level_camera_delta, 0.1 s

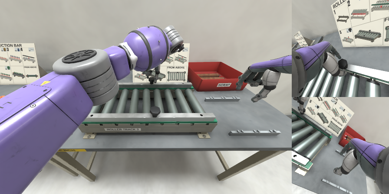R 357 202 279, 0 100 0, 0 0 100, 36, tips 15 12 124, 15 82 126, 7 44 74, -10 41 66. L 30 256 482, 0 100 0, 65 0 -76, 29, tips 15 -16 125, 15 -77 126, 7 -43 74, -10 -40 66. Base. Head 0 39. Camera 1204, 0 63 78, 100 0 0

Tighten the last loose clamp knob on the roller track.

R500500500500500500501t500499500i500500499m500500500r500500500 L501501500500500500501t501501500i500500500m500500500r500500500 B500500500
